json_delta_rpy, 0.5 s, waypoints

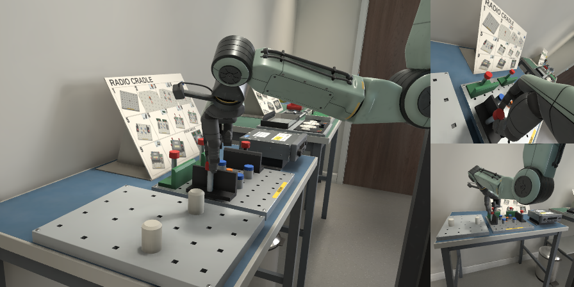R 397 -300 922, -2 -2 -100, -34 -94 3, 15, tips 19 32 148, 22 79 150, 8 54 84, -13 50 75. Base. Camera 737 384 1157, -44 -87 -24, -90 44 5

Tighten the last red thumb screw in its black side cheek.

{"arm": {"grip": 0.00, "thumb": {"thumb_x": -12.8, "thumb_y": 13.3, "thumb_z": 0.3}, "index": {"index_x": 13.9, "index_y": -13.0, "index_z": -0.7}, "middle": {"middle_x": 0.0, "middle_y": -0.1, "middle_z": -0.8}, "ring": {"ring_x": 0.0, "ring_y": 0.0, "ring_z": 0.1}}, "base": {"forward": 0.1, "left": 0.0, "turn_left": 0.0}}
